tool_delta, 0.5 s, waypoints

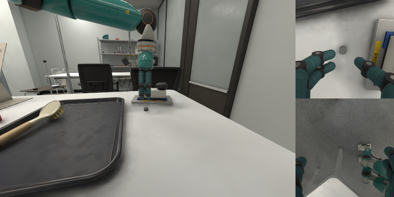R 474 -39 -110, 0 100 -1, -47 0 -88, 126, tips 0 -75 146, 12 74 147, -12 74 147. L -7 105 400, 0 100 0, 6 0 100, 31, tips 0 25 145, 12 -24 147, -12 -23 147. Base. Head 24 17. Camera 923, 0 30 96, 100 0 0

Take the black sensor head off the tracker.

R500500500 L479537448500500500519t500511500i500489500m500489500 B500500500
